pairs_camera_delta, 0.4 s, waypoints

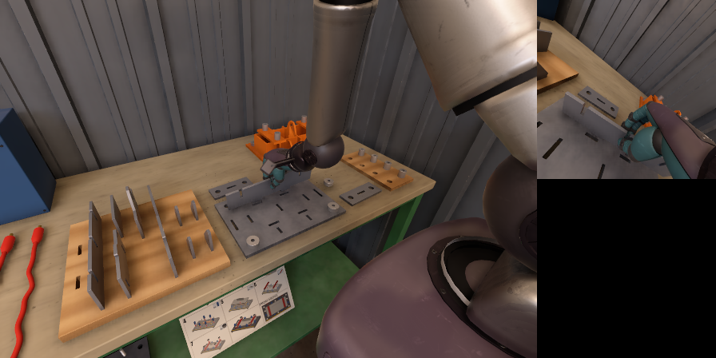R 9 10 672, -13 68 72, -49 -68 55, 0, tips 16 39 124, 23 54 125, 6 54 125, -10 43 55, -22 42 51. Base. Camera 434, 1 -83 -56

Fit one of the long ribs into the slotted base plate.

position x=+1 y=+3 z=+2 rotation rx=+0.1 ry=+0.2 rz=+0.2 thumb thumb_x=+1 thumb_y=+18 thumb_z=-7 index index_x=-2 index_y=-8 index_z=-3 middle middle_x=-1 middle_y=-8 middle_z=-4 ring ring_x=+0 ring_y=-1 ring_z=+0 little little_x=+1 little_y=+0 little_z=+0 | base forward=+0 left=+0 turn_left=+0.0
